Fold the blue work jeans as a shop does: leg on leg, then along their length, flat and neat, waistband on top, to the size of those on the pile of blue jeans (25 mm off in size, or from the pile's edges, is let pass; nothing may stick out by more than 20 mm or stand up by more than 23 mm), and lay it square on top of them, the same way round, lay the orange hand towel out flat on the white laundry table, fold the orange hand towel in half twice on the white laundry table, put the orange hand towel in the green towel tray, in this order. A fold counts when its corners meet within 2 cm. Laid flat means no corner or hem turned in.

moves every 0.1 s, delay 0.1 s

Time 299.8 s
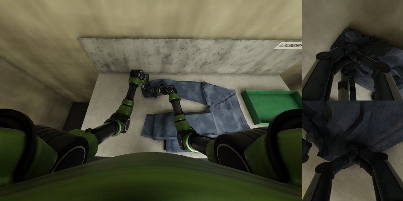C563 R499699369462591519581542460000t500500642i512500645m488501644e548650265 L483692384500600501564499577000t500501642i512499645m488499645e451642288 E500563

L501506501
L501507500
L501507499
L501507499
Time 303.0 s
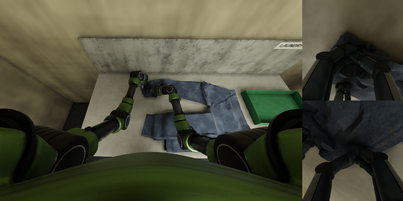C563 R499699369462591519581542460000t500500642i512500645m488501644e548650265 L480700389499600501563500578000t500501642i512499645m488499645e451640292 E500563

L495501508
L495501508
L495501508
L496500509
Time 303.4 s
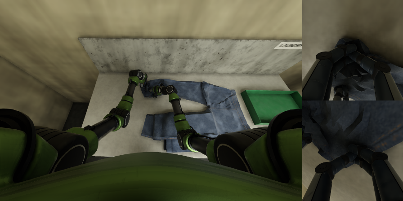C562 R499699369462591519581542460000t500500642i512500645m488501644e548650266 L479700392499600501563500577000t500501642i512499645m488499645e450639294 E500563

L496500509
L497500509
L497500509
L497500509
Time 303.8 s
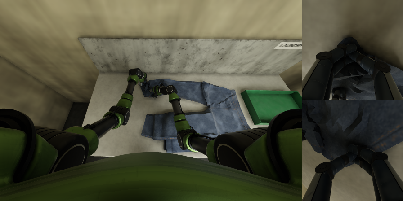C563 R499699369462591519581542460000t500500642i512500645m488501644e548650266 L478700395499600501563500578000t500501642i512499645m488499645e450637297 E500563

L497500508
L497500507
hold
hold
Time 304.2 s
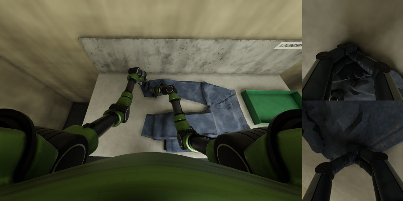C563 R499699369462591519581542460000t500500642i512500645m488501644e548650265 L477700397499600501563500578000t500501642i512499645m488499645e450635300 E500563

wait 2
L499500501
L499500502
L498500505
L497500507
